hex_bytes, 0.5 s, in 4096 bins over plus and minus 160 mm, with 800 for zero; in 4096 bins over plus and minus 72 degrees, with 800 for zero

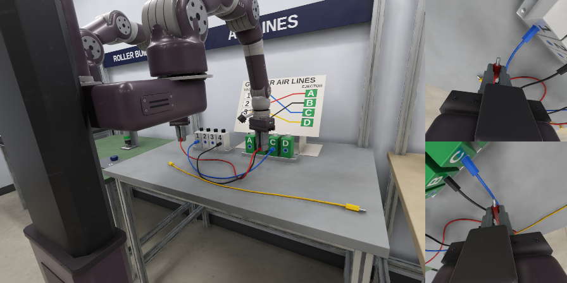R 179 282 831, 1 100 0, 54 0 -84, 16. L -182 280 1064, 0 100 -1, 99 0 -12, 16. Base. Camera 1200, -2 28 96, 100 8 0

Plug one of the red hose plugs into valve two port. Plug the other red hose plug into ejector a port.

91D484840802810590FFF9709EC8897F7811A8CFFF800800800
